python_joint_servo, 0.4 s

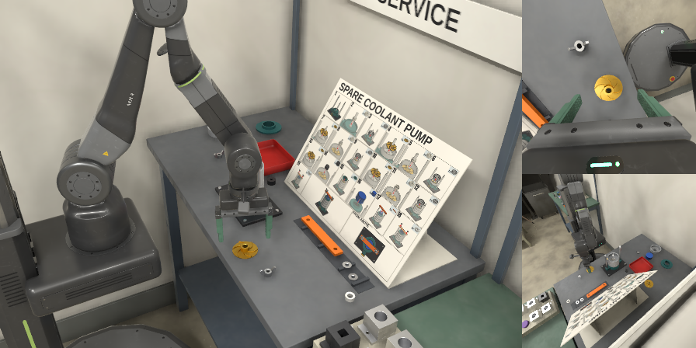R joints 18 34 114 0 31 -88, 369 -173 52, 0 0 -100, -94 35 0, 104. Torso joints 466. Base. Camera -43 -1059 873, 38 74 -55, 89 -46 0
arm.servo_j([0.323, 0.602, 1.993, -0.007, 0.547, -1.534])
arm.gripper.move(0.104)
torso.move(0.466)
base.move(0.000, 0.000, 0.000)

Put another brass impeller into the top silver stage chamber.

arm.servo_j([0.321, 0.679, 1.999, -0.008, 0.464, -1.531])
arm.gripper.move(0.064)
